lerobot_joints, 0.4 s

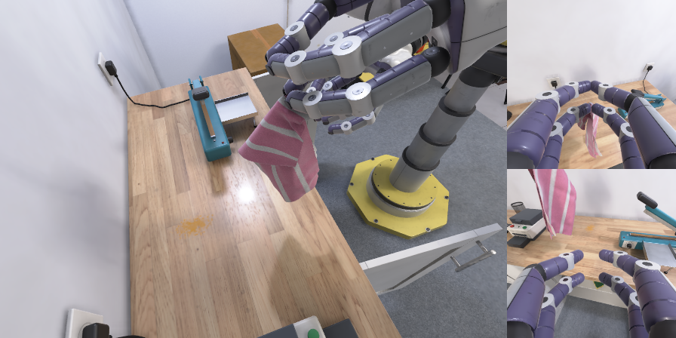R joints 105 28 -98 129 -137 102 18, 719 -146 1022, 85 -14 -50, -17 -99 0, 32, tips 30 -29 234, 29 29 234, -29 29 235, -29 -29 235. L joints 90 18 -57 88 -124 64 -61, 932 -62 1275, 72 -56 -40, -62 -79 0, 0, tips 29 7 235, 29 -11 235, -29 -13 235, -29 12 235. Torso joints 529. Camera 1152 144 1469, -34 -51 -79, -76 64 -8
{"right_j1.pos": 104.8, "right_j2.pos": 28.0, "right_j3.pos": -98.3, "right_j4.pos": 129.4, "right_j5.pos": -137.3, "right_j6.pos": 101.8, "right_j7.pos": 17.9, "right_grip.pos": 16, "right_thumb_x.pos": 29.5, "right_thumb_y.pos": -29.1, "right_thumb_z.pos": 234.4, "right_index_x.pos": 29.5, "right_index_y.pos": 29.0, "right_index_z.pos": 234.3, "right_middle_x.pos": -29.5, "right_middle_y.pos": 29.3, "right_middle_z.pos": 234.7, "right_ring_x.pos": -29.5, "right_ring_y.pos": -29.5, "right_ring_z.pos": 234.6, "left_j1.pos": 89.6, "left_j2.pos": 18.5, "left_j3.pos": -57.5, "left_j4.pos": 88.4, "left_j5.pos": -123.7, "left_j6.pos": 63.5, "left_j7.pos": -60.5, "left_grip.pos": 0, "left_thumb_x.pos": 29.4, "left_thumb_y.pos": 7.1, "left_thumb_z.pos": 234.6, "left_index_x.pos": 29.5, "left_index_y.pos": -11.3, "left_index_z.pos": 235.1, "left_middle_x.pos": -29.5, "left_middle_y.pos": -12.5, "left_middle_z.pos": 235.4, "left_ring_x.pos": -29.5, "left_ring_y.pos": 11.9, "left_ring_z.pos": 235.2, "t1.pos": 529.0}

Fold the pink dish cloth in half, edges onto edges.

{"right_j1.pos": 104.8, "right_j2.pos": 27.9, "right_j3.pos": -98.3, "right_j4.pos": 129.4, "right_j5.pos": -137.3, "right_j6.pos": 101.8, "right_j7.pos": 17.9, "right_grip.pos": 16, "right_thumb_x.pos": 29.5, "right_thumb_y.pos": -29.1, "right_thumb_z.pos": 234.5, "right_index_x.pos": 29.5, "right_index_y.pos": 28.9, "right_index_z.pos": 234.3, "right_middle_x.pos": -29.5, "right_middle_y.pos": 29.2, "right_middle_z.pos": 234.8, "right_ring_x.pos": -29.5, "right_ring_y.pos": -30.2, "right_ring_z.pos": 234.6, "left_j1.pos": 89.6, "left_j2.pos": 18.5, "left_j3.pos": -57.5, "left_j4.pos": 88.4, "left_j5.pos": -123.7, "left_j6.pos": 63.5, "left_j7.pos": -60.5, "left_grip.pos": 0, "left_thumb_x.pos": 29.4, "left_thumb_y.pos": -21.2, "left_thumb_z.pos": 218.9, "left_index_x.pos": 29.5, "left_index_y.pos": 30.6, "left_index_z.pos": 211.2, "left_middle_x.pos": -29.5, "left_middle_y.pos": 31.0, "left_middle_z.pos": 210.7, "left_ring_x.pos": -29.5, "left_ring_y.pos": -30.1, "left_ring_z.pos": 211.1, "t1.pos": 529.0}
